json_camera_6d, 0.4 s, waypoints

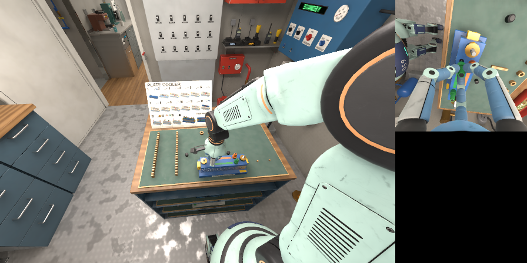R 70 130 608, 0 66 75, 21 -73 65, 9, tips 0 -12 146, 11 6 146, -11 6 147. Base. Head -5 49. Camera 680, 0 -66 -75
{"arm": {"position": [0.070, 0.130, 0.608], "rotation": [-0.978, -0.155, 0.136, 0.206, -0.734, 0.647], "gripper": 0.009, "thumb": [0.000, -0.012, 0.146], "index": [0.011, 0.006, 0.146], "middle": [-0.011, 0.006, 0.147]}, "base": [0.000, 0.000, 0.000], "head": [-0.080, 0.849]}

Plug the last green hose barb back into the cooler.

{"arm": {"position": [0.070, 0.133, 0.610], "rotation": [-0.979, -0.156, 0.135, 0.206, -0.734, 0.647], "gripper": 0.000, "thumb": [0.000, 0.002, 0.138], "index": [-0.009, -0.005, 0.133], "middle": [0.009, -0.005, 0.133]}, "base": [0.000, 0.000, 0.000], "head": [-0.080, 0.849]}
